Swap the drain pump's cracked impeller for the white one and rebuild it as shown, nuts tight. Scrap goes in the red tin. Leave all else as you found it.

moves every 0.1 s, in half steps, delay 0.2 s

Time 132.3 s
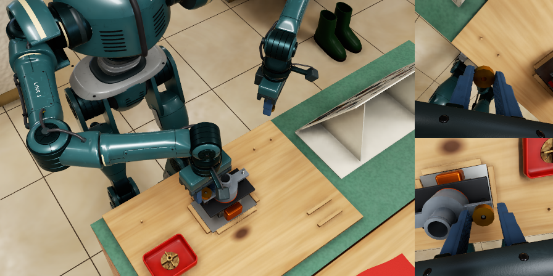C554 R493746390498600500429498430036e417691387 L534737449497600500462499408027e557660518

R500500500500434500500
R500500500500478500500
R500500500500536500500
R500500500500582500500
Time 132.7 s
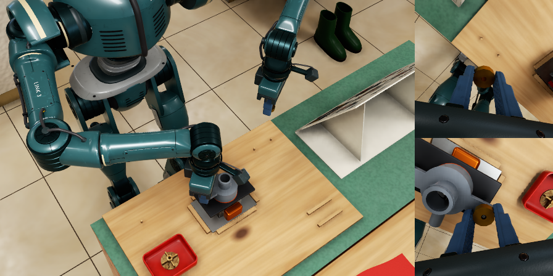C554 R492746390499600499480498402026e417690387 L534737449497600500462499408027e557660518

R500500500500602500500
R500500500500604500500
R500500500499606502500
R500500500499606502500
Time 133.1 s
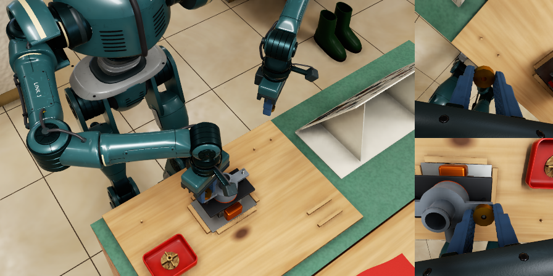C554 R493746391498600500430498429026e417691387 L534737449497600500462499408027e557660518

R498500499500606500500
R498500499500606500500
R501500498500606500500
R501500498500606500500
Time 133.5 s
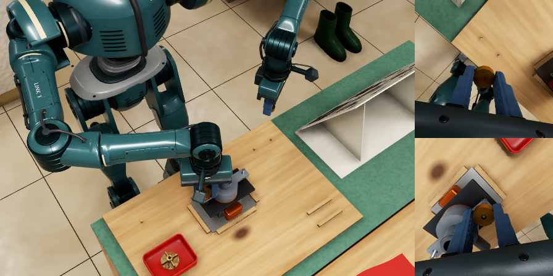C554 R493746390498600501400498500026e417691387 L534737449497600500462499408027e557660518

R501500498500606500500
R501500498500606500500
R501500498500604500500
R500500500500604500500
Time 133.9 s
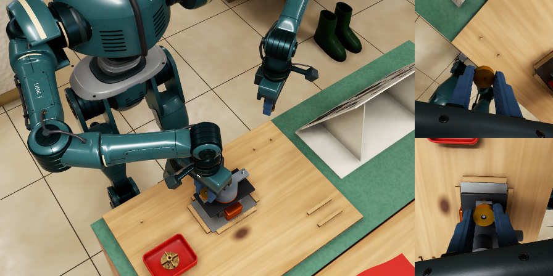C554 R493747390500600502429498570026e418692388 L534737449497600500462499408027e557660518

R500500500500606500500
R500500500500606500500
R500500500500606500500
R500500500500606500500
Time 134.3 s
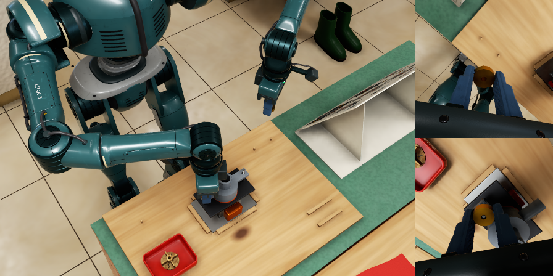C554 R493747390501600502499498600026e418693388 L534737449497600500462499408027e557660518

R500500500500606500500
R500500500500606500500e498494499
R501500498500606500500
R501500498500598500500
